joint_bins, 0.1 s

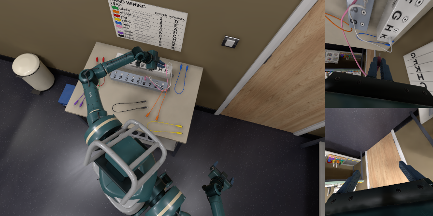R joints 80 89 -109 137 -159 50 -104, 410 -329 99, 71 0 -71, 0 100 0, 110. L joints 70 70 -67 87 98 -53 -39, 580 375 192, 57 -38 -73, 70 68 20, 11. Torso joints 387. Base. Camera 63 -134 1344, 26 24 -93, 74 -68 3

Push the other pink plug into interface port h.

128 128 128 128 128 128 128 255 124 125 129 117 134 130 127 0 128 128 128 128
